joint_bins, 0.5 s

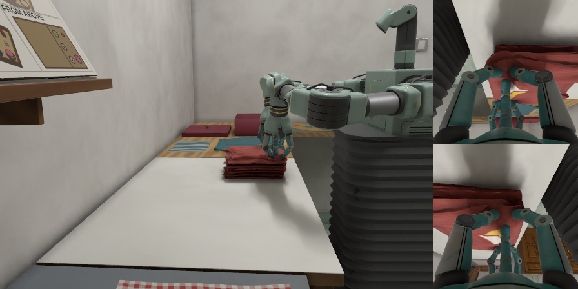R joints 87 32 -79 111 126 -103 -41, 453 -66 86, 0 25 -97, -88 47 12, 27, tips 0 -22 146, 19 11 147, -19 11 147. L joints 88 33 -81 111 124 -100 -40, 453 63 84, 1 -26 -97, 87 49 -12, 16, tips 0 16 144, 12 -8 144, -15 -8 145. Torso joints 237. Base. Camera 591 1302 368, 5 -98 -20, -100 -5 -2

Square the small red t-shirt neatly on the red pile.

131 129 129 127 134 127 127 64 128 128 128 128 128 128 128 128 128 133 129 129 127 136 126 128 39 128 128 128 128 128 128 127 127 129 128 128 128 128
